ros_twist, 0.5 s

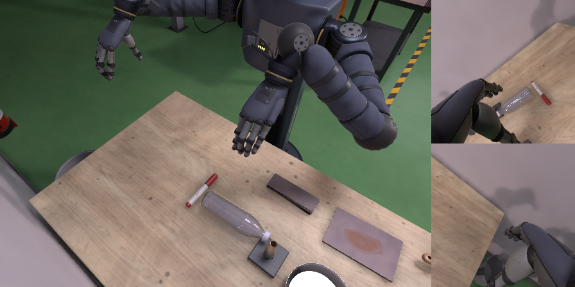R 555 -255 262, 0 0 -100, 100 0 0, 96, tips 15 -12 123, 21 106 124, 4 106 125, -13 107 122, -28 104 102. L 530 186 251, 0 0 -100, -100 0 0, 96, tips 15 12 123, 21 -106 124, 4 -106 125, -13 -107 122, -28 -104 102. Camera 919 393 748, -48 -40 -78, -62 78 -1

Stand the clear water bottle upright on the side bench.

right_twist: {linear: {x: 0.000, y: 0.000, z: 0.000}, angular: {x: 0.00, y: 0.00, z: 0.00}}
right_gripper: {position: 0.096}
right_thumb: {thumb_x: 0.000, thumb_y: 0.000, thumb_z: 0.000}
right_index: {index_x: 0.000, index_y: 0.000, index_z: 0.000}
right_middle: {middle_x: 0.000, middle_y: 0.000, middle_z: 0.000}
right_ring: {ring_x: 0.000, ring_y: 0.000, ring_z: 0.000}
right_little: {little_x: 0.000, little_y: 0.000, little_z: 0.000}
left_twist: {linear: {x: 0.054, y: 0.023, z: -0.043}, angular: {x: -0.15, y: 0.00, z: 0.02}}
left_gripper: {position: 0.096}
left_thumb: {thumb_x: 0.000, thumb_y: 0.000, thumb_z: 0.000}
left_index: {index_x: 0.000, index_y: 0.000, index_z: 0.000}
left_middle: {middle_x: 0.000, middle_y: 0.000, middle_z: 0.000}
left_ring: {ring_x: 0.000, ring_y: 0.000, ring_z: 0.000}
left_little: {little_x: 0.000, little_y: 0.000, little_z: 0.000}
